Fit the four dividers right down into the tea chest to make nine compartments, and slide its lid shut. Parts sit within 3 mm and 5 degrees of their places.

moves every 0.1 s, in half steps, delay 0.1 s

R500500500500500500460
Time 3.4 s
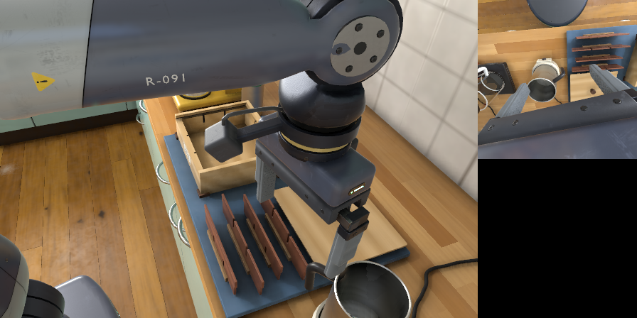C541 R520584314500600500446500584110e439519294

R495504511500494500460
R487510529500486500460
R478518550500472500460
R471528567500456500460
R469536573500446500460
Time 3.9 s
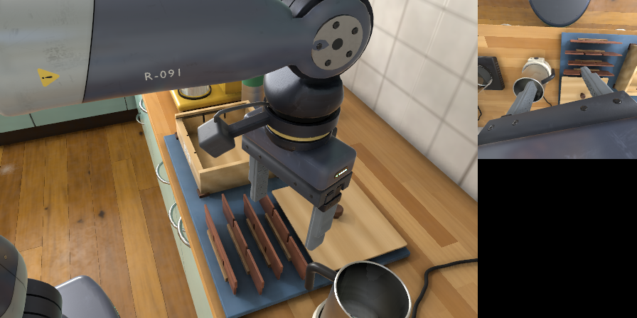C541 R517587322500600500433500574078e438519294

R471540567502442501460
R475542560502440501460
R478544555502440501465
R478552550502440501500
R480556544501442498500
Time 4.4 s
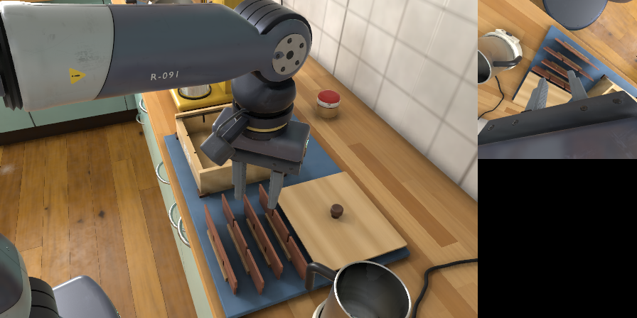C541 R510599339500600500404500527033e441519296

R481564538501442498500
R485574535502440501500
R489580529502446501500
R493578519500456500500
R496562510500472500500
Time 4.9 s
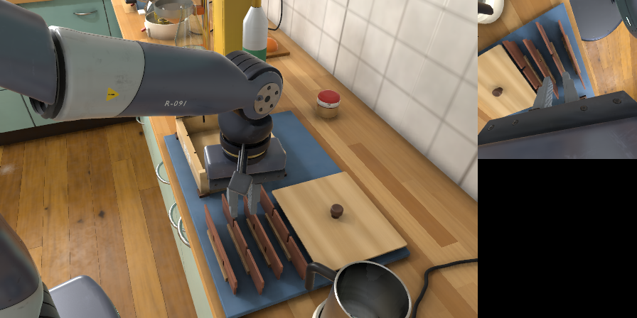C541 R506618349500600500403500475020e447519302

R499544502502486501500
R499524497
R501508498501500498500
hold
R498498499
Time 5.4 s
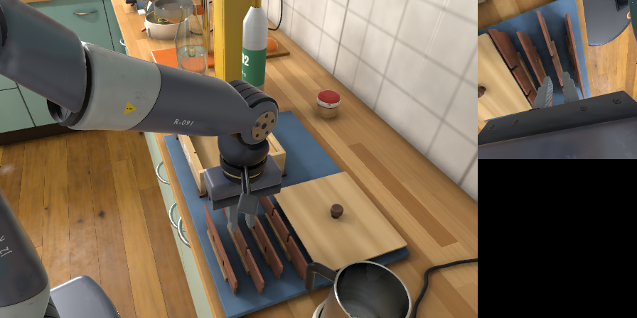C541 R506627350500600500406500465020e452520306

hold
R499514497
R499540497
R499552497
R501548498
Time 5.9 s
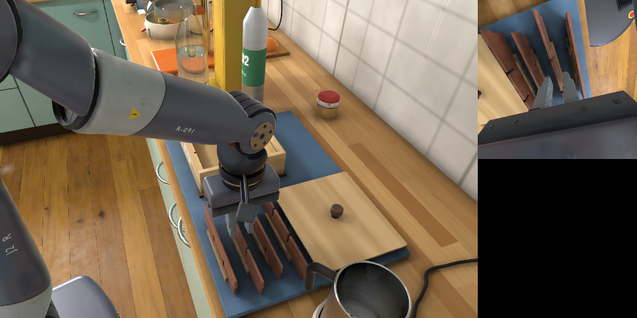C541 R506633350500600500406500465020e454521307

R501530498
R498512499
R498502499
R501498498500500500480
R501498498
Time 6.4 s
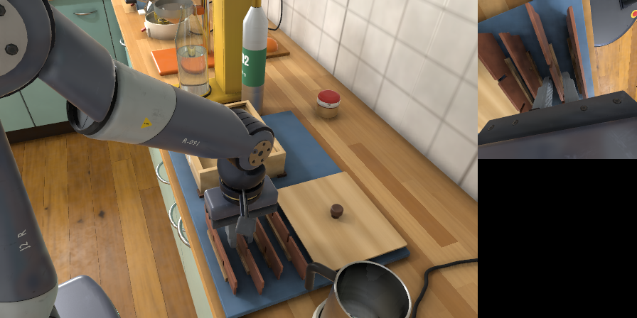C541 R506638350500600500406500465020e457522310

hold
hold
hold
R498490499
R498474499
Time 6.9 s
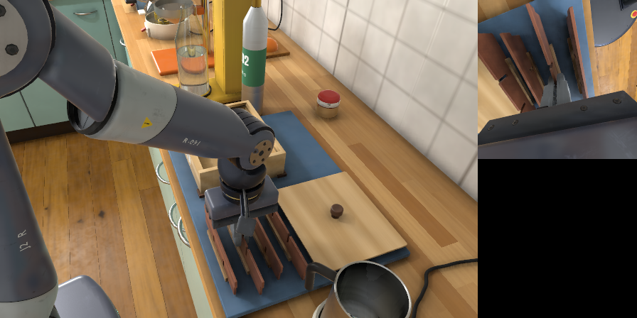C541 R506638350500600500406500465003e457522310

R500450500
R500432500
R499426513
R501432533500498500500
R500448561500494500500
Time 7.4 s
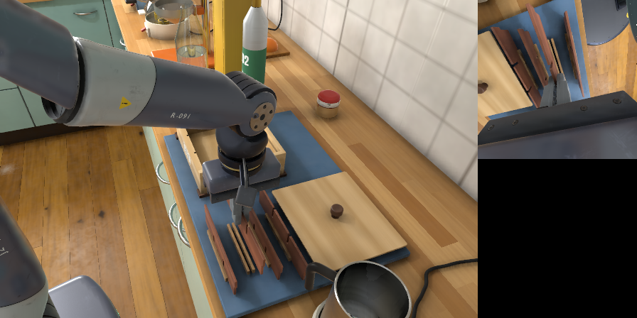C541 R505622352500600500406500465003e451520305

R499470582499492502500
R500486596499492502500
R500494599502492501500
R499498600503492499500
R497500599503492499500
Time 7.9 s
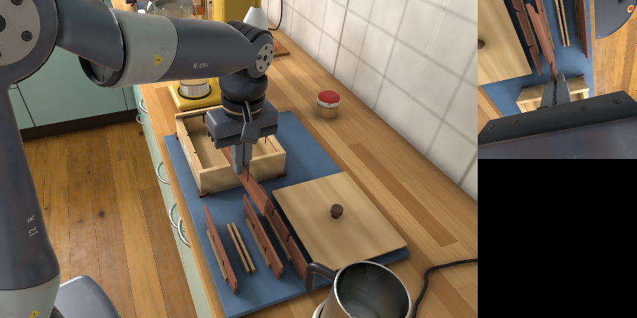C541 R506616376500600499409500458003e456523315

R498500598502490501500
R500498596502490501500
R500498596501492498500
R498500598501494498500
R497506589502494501500
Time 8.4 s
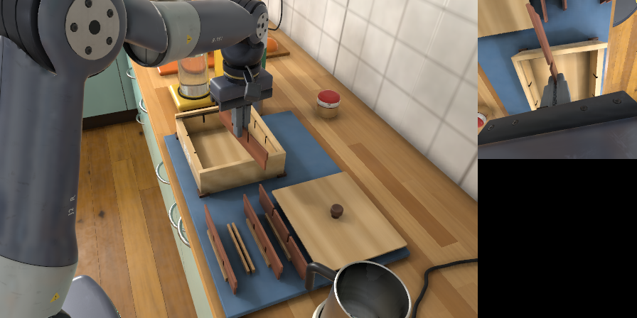C541 R505616403500600499413500451003e462531333

R497512581502494501500
R498516557
R498518529
R499512509
hold
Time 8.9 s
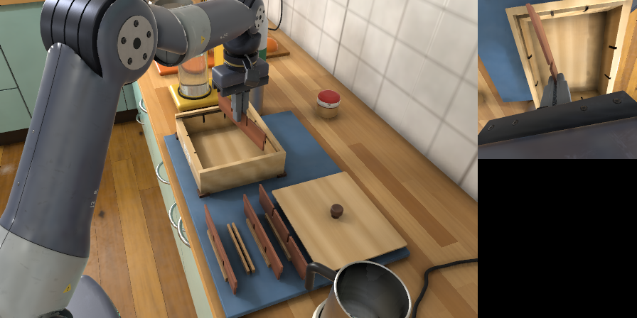C541 R505620420500600500414500448003e466541347

R499500497
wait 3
R500496496
R500496493
hold
hold
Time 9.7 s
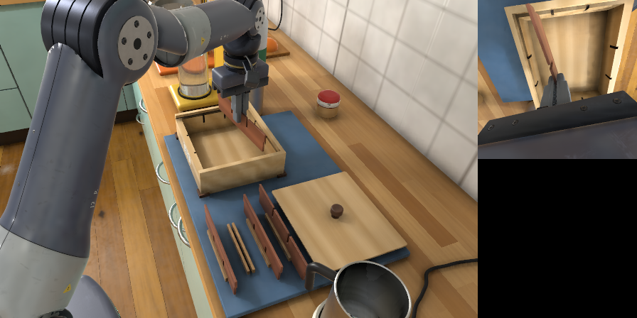C541 R505621419500600500414500448003e466541347

hold
R498506496
R496518495
R496530495500498500500
R498536496500500500500
R499532497500504500500
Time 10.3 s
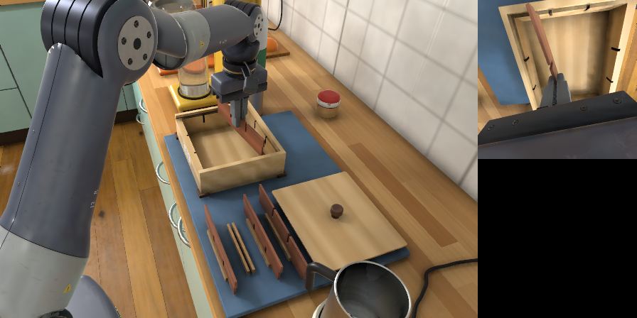C541 R504624419500600500415500448003e466542347

R501524498501510498500
R501516498501516498500
R501510498500518500500
R502506497500516500500
R502502497502512501500
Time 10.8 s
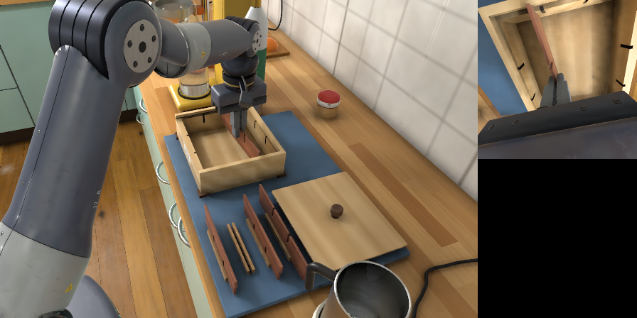C541 R504631419500600500410500457003e467543349

R500502496500510500500
R500502496500510500500
R498502496
R494502494
R493502493502504501500
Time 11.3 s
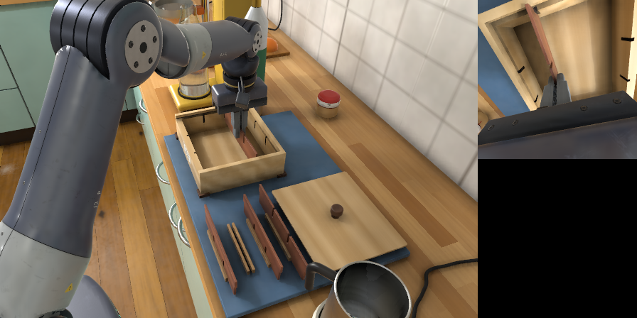C541 R505631419501600500406501465003e467543349

R493502493
R498500496
R499500497499498502500
R499502497
R499504497
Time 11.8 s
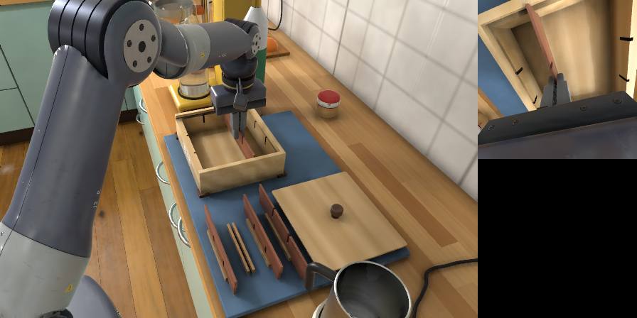C541 R504632419500600500406500465003e467543349

hold
hold
hold
R499504497
R500510496
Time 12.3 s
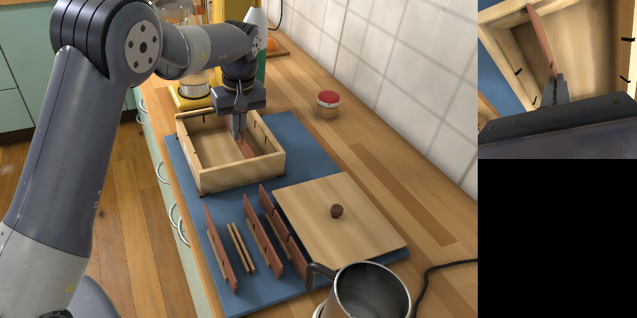C541 R504633419500600500406500465003e467543349

R500514496
R499514497
R499512497
R499508497
R499504497
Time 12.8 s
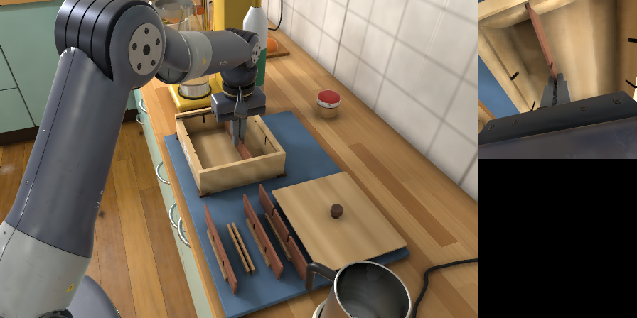C541 R504637419500600500406500465003e468544350

R499504497500500500517
hold
hold
hold
R499494497
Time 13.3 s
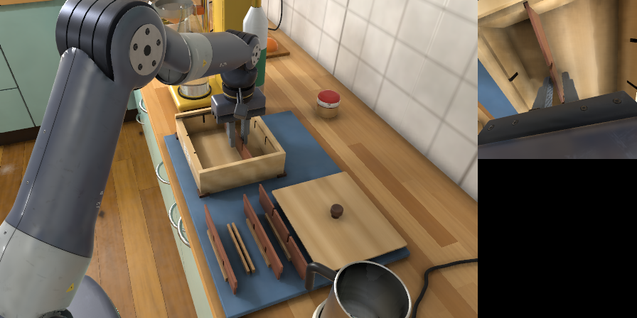C541 R504637419500600500406500465020e468545350

R501476498
R500454496
R504434486
R510428473
R516440447
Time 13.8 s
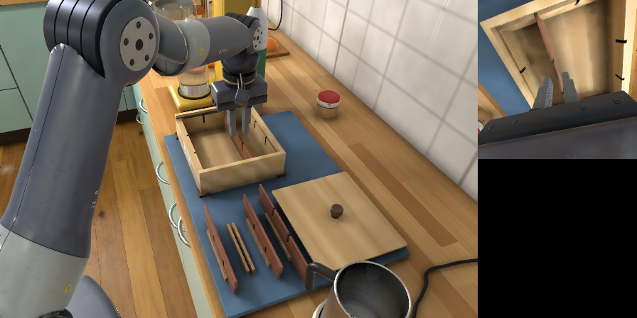C541 R505627417500600500406500465020e467542347

R523458420
R530478406
R530492401
R531498400
R531498400
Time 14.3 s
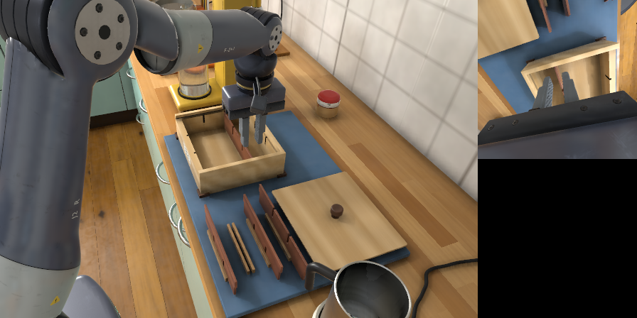C541 R512619395500600500406500465020e465532332

R531498400
R532498402
R532500402
R531506404
R527518414
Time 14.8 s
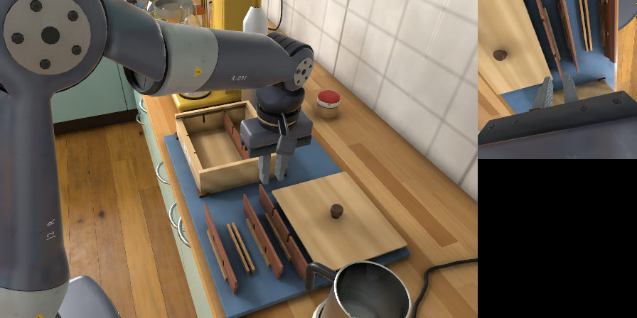C541 R521620368500600501406500465020e463526318

R521526431
R514530459
R505526484
R500516496
hold
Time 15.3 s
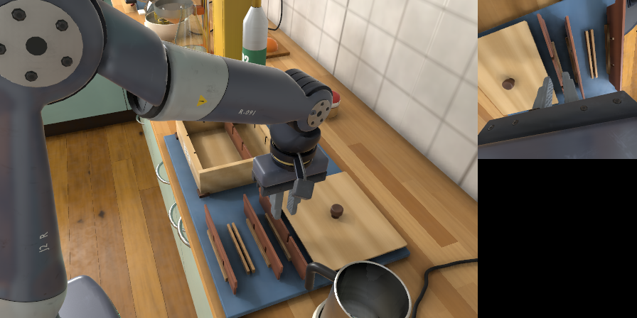C541 R525626356500600500406500465020e465525313

R498500499
hold
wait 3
R500500500
hold
hold
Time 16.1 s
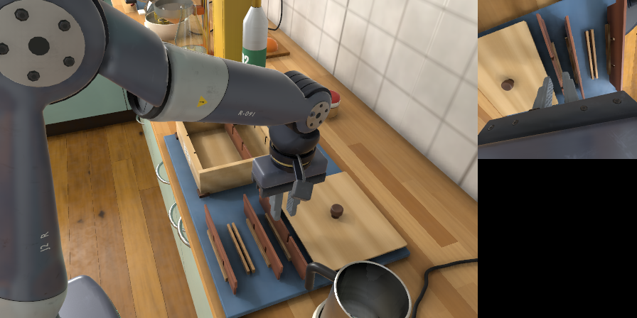C541 R524627356500600500406500465020e465525314

hold
R498524499
R498548499
R500554500
R498542499
R498524499
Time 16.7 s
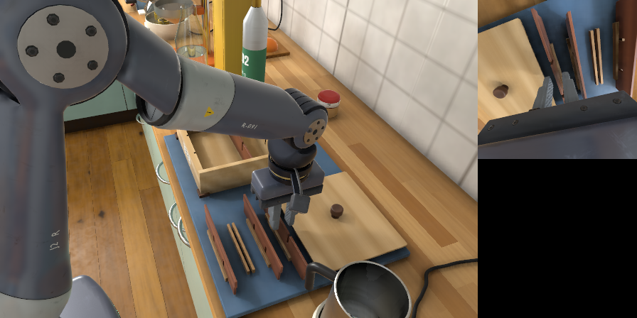C541 R524635356500600500406500465020e469527316

hold
hold
R498498499500500500480
hold
hold
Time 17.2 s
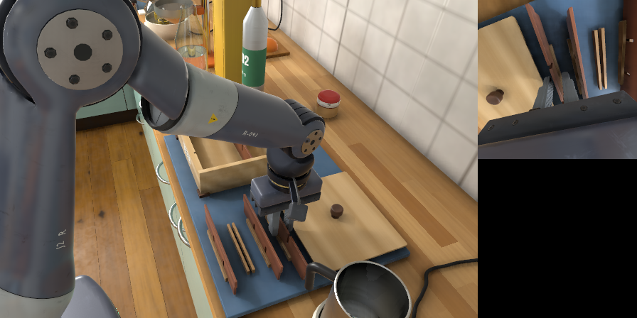C541 R524638356500600500406500465015e470528317

hold
R499496497
R499480497
R500460500
R499436502
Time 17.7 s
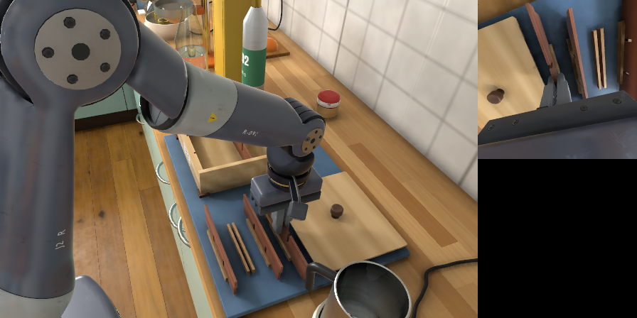C541 R524637356500600500406500465003e469527317

R497420505
R484424526500498500500
R469438551500494500500
R458462573500492500500
R450480584500492500500
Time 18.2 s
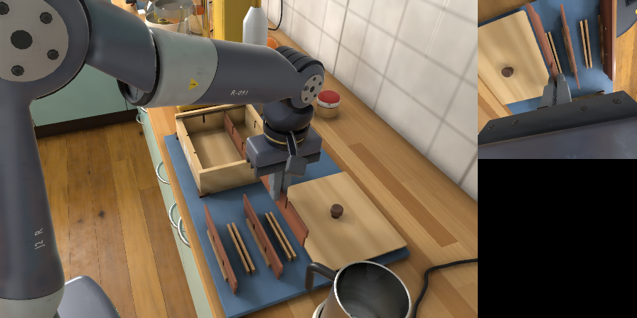C541 R521619362501600500407500463003e462524314

R447492590501492503500
R444496590502490501500
R446500591502490501500
R446502591502490501500
R446502591502490501500
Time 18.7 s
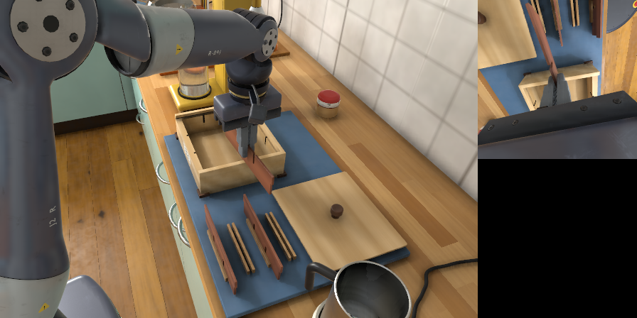C541 R507616387500600500410500456003e460527324

R444502590500490500500
R450506582500492500500
R458512573
R472518546502498501500
R486520522
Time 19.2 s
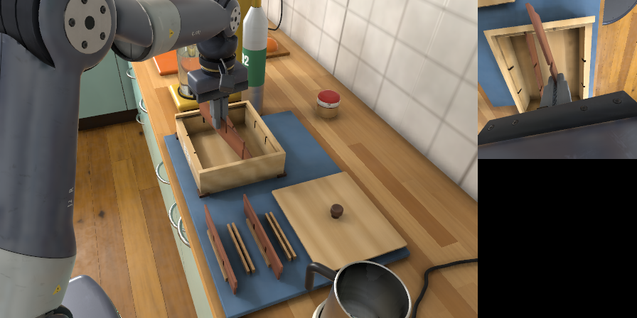C541 R493618411500600499414500449003e459533338

R497510505
R498502499
hold
hold
R501498498
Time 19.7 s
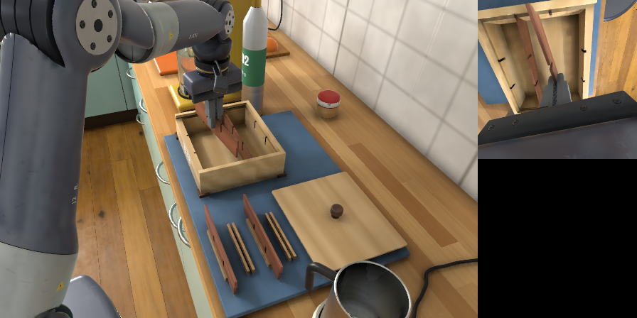C541 R491621414500600500414500449003e459535341

hold
R501504498
R500512496
R500524496
R499534497
R499536497501502498500
R501530498503506499500
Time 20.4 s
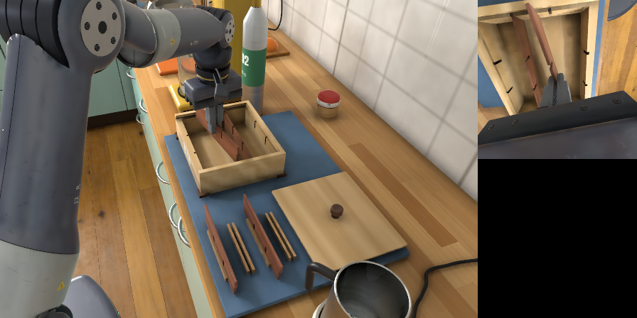C541 R491626414500600500414500449003e459536343

R501520498502512501500
R501514498500518500500
R501508498500518500500
R502502497500514500500
R504502498500512500500
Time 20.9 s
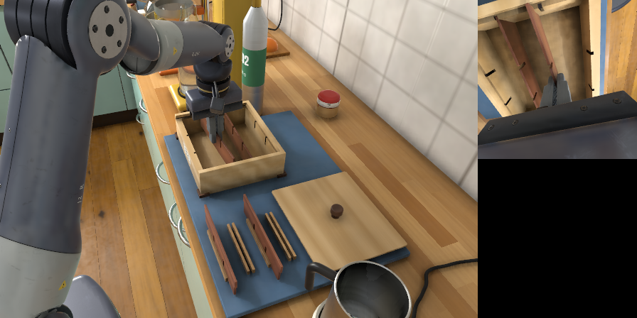C541 R491631415500600500409500459003e460537344

R503502499500510500500
R499502497500508500500
R495502497
R493502496
R493504496502504501500
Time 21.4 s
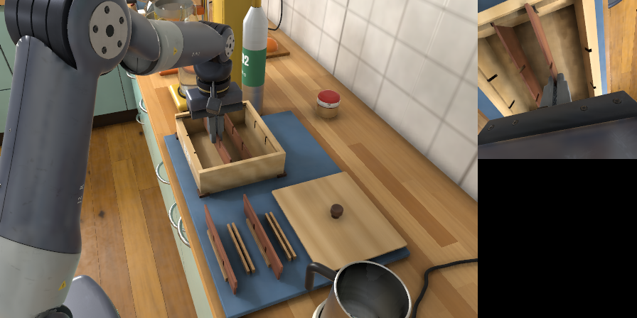C541 R491632414501600500406501466003e460537344

hold
R499500497499500502500
R501502498499498502500
R501502498
R499502497
